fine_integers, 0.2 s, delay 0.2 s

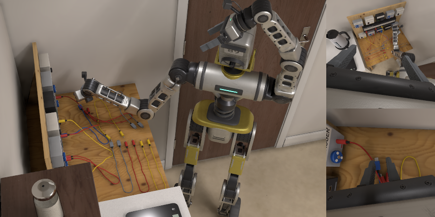R 41 -707 69, -39 -40 -83, -73 69 1, 26. L 273 -103 735, 4 -75 -67, -99 6 -12, 110. Base. Camera 1516 1 1646, -69 -14 -71, -24 97 5
4064,-70667,6871,10176,-23651,3062,2594,27301,-10325,73493,16486,-18468,8646,11000,0,0,0

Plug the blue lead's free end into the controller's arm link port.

3800,-70629,4970,9494,-23901,2853,2594,27300,-10317,73472,16488,-18473,8640,11000,-1,6,0
